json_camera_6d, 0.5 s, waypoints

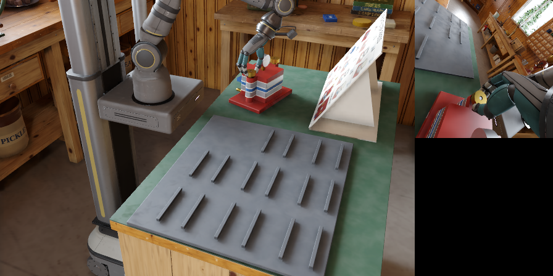R 137 -211 1291, 1 84 54, -90 24 -35, 23, tips 12 21 104, 17 57 105, 3 55 105. Base. Camera 657, -1 -84 -55
{"arm": {"position": [0.137, -0.211, 1.291], "rotation": [0.427, 0.490, -0.760, -0.904, 0.238, -0.354], "gripper": 0.023, "thumb": [0.012, 0.021, 0.104], "index": [0.017, 0.057, 0.105], "middle": [0.003, 0.055, 0.105]}, "base": [0.000, 0.000, 0.000]}

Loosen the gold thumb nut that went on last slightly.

{"arm": {"position": [0.138, -0.210, 1.291], "rotation": [0.277, 0.522, -0.807, -0.961, 0.156, -0.229], "gripper": 0.008, "thumb": [0.021, 0.050, 0.092], "index": [0.017, 0.036, 0.098], "middle": [0.004, 0.047, 0.101]}, "base": [0.000, 0.000, 0.000]}
